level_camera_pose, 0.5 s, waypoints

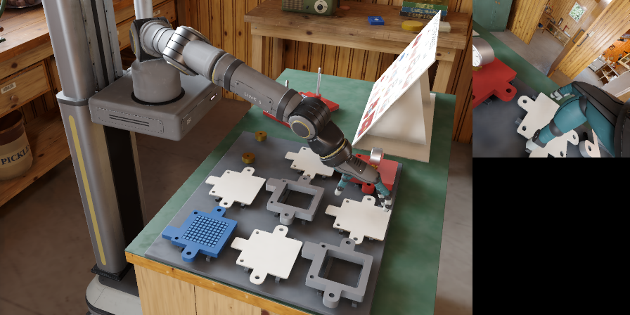R 256 604 767, 11 99 12, 88 -4 -47, 81, tips 13 -11 103, 17 86 105, 3 92 104. Base. Camera 657, 0 55 84, 100 1 0
R564651442511599512588496453081t500500500i500500500m500500500 B500500500

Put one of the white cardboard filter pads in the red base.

R558651441509599505547501412081i500503499m500498502
